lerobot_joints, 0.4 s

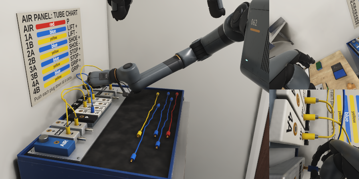R joints 18 59 -42 84 -32 -34 50, 680 -423 60, 53 -64 -55, 84 46 27, 1, tips 17 33 108, 25 56 109, 6 45 64, -14 43 57. L joints 71 128 -44 114 -63 73 -164, 421 331 441, 0 0 -100, -100 0 0, 96, tips 17 13 122, 29 -106 123, 6 -107 125, -18 -107 121. Torso joints 796. Base. Camera 460 652 453, 1 -94 -35, -100 -1 0
{"right_j1.pos": 18.4, "right_j2.pos": 59.1, "right_j3.pos": -41.5, "right_j4.pos": 84.4, "right_j5.pos": -32.0, "right_j6.pos": -33.6, "right_j7.pos": 49.8, "right_grip.pos": 1, "right_thumb_x.pos": 17.0, "right_thumb_y.pos": 33.1, "right_thumb_z.pos": 107.8, "right_index_x.pos": 24.7, "right_index_y.pos": 55.7, "right_index_z.pos": 109.2, "right_middle_x.pos": 5.6, "right_middle_y.pos": 45.0, "right_middle_z.pos": 63.8, "right_ring_x.pos": -13.6, "right_ring_y.pos": 43.0, "right_ring_z.pos": 56.7, "left_j1.pos": 71.1, "left_j2.pos": 128.1, "left_j3.pos": -44.4, "left_j4.pos": 113.9, "left_j5.pos": -63.3, "left_j6.pos": 72.7, "left_j7.pos": -164.4, "left_grip.pos": 100, "left_thumb_x.pos": 16.9, "left_thumb_y.pos": 12.6, "left_thumb_z.pos": 122.0, "left_index_x.pos": 29.1, "left_index_y.pos": -106.0, "left_index_z.pos": 123.5, "left_middle_x.pos": 5.6, "left_middle_y.pos": -106.9, "left_middle_z.pos": 124.6, "left_ring_x.pos": -18.0, "left_ring_y.pos": -107.0, "left_ring_z.pos": 121.0, "t1.pos": 796.4, "forward.pos": 0.0, "left.pos": 0.0, "turn_left.pos": 0.0}

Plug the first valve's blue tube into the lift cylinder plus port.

{"right_j1.pos": 18.0, "right_j2.pos": 58.6, "right_j3.pos": -41.3, "right_j4.pos": 84.4, "right_j5.pos": -31.1, "right_j6.pos": -33.1, "right_j7.pos": 50.3, "right_grip.pos": 0, "right_thumb_x.pos": 19.1, "right_thumb_y.pos": 39.8, "right_thumb_z.pos": 105.0, "right_index_x.pos": 23.7, "right_index_y.pos": 49.3, "right_index_z.pos": 105.2, "right_middle_x.pos": 5.6, "right_middle_y.pos": 45.0, "right_middle_z.pos": 63.3, "right_ring_x.pos": -13.4, "right_ring_y.pos": 42.6, "right_ring_z.pos": 57.2, "left_j1.pos": 71.0, "left_j2.pos": 127.8, "left_j3.pos": -44.2, "left_j4.pos": 113.7, "left_j5.pos": -63.5, "left_j6.pos": 72.7, "left_j7.pos": -164.3, "left_grip.pos": 100, "left_thumb_x.pos": 16.8, "left_thumb_y.pos": 12.6, "left_thumb_z.pos": 122.0, "left_index_x.pos": 29.1, "left_index_y.pos": -106.0, "left_index_z.pos": 123.5, "left_middle_x.pos": 5.6, "left_middle_y.pos": -106.9, "left_middle_z.pos": 124.6, "left_ring_x.pos": -18.0, "left_ring_y.pos": -107.0, "left_ring_z.pos": 121.0, "t1.pos": 796.3, "forward.pos": 0.0, "left.pos": 0.0, "turn_left.pos": 0.0}
